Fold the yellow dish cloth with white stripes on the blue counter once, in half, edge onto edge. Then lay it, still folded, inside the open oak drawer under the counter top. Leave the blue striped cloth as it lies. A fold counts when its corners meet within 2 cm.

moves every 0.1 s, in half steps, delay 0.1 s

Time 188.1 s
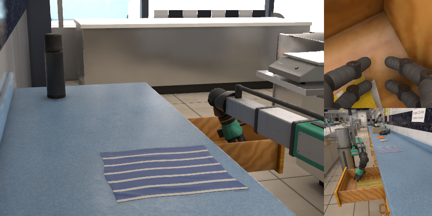C515 R577651633541591492481500402017t518484647i518517647m482517647r482483646e561595615

R500500500500500500500
R498494499498500493500
R497488501497500484500
R495480502496500477500
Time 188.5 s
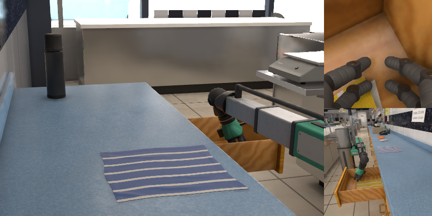C515 R577650633545589491481500402017t518484647i518517647m482517647r482484646e559595615

R492474505496498475500t500496500i500504500m500504500r500496500
R474476518501486479500t500494500i500505500m500506500r500494500
R464482527506478485500i500505500m500505500
R473490520505484491500
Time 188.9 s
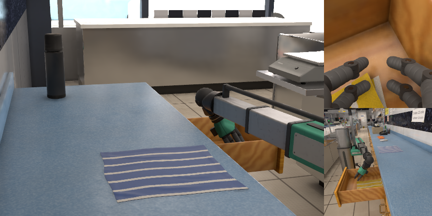C515 R573645636558581495488503401025t518479647i518520647m482521647r482480646e550595617

hold
hold
hold
R490500520502496501500
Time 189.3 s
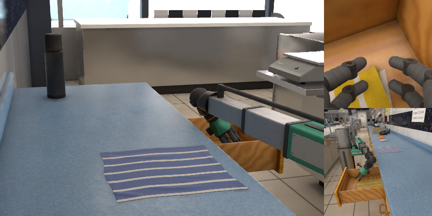C515 R571644638560580499493504400029t518478647i518522647m482522647r482478646e546595616

R482498542504492500500
R476498557507488498500
R474498563508486501500
R473498567510486502500
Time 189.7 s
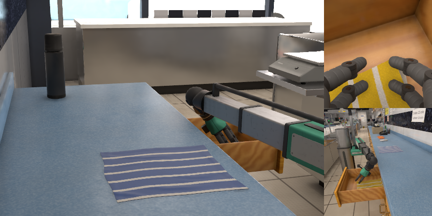C515 R567644650560579508501509400029t518478647i518523647m482522647r482478646e541595623

R474498565511488500500
R476500557508488501500
R482500549506490500500
R490500528504494500500
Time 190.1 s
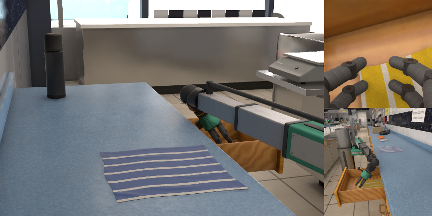C515 R562644662559579517509515401029t518478647i518523647m482522647r482478646e538595629

hold
hold
hold
R500502506515494510500
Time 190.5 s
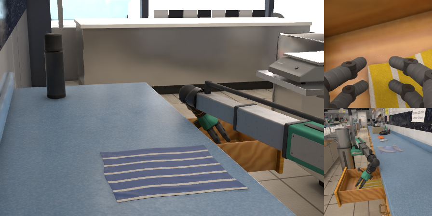C515 R561644664559579519510516402029t518478647i518523647m482522647r482478646e537595631

R499504515531488520500
R501504515530488524500
R501506515523490524500
R501504513519490522500
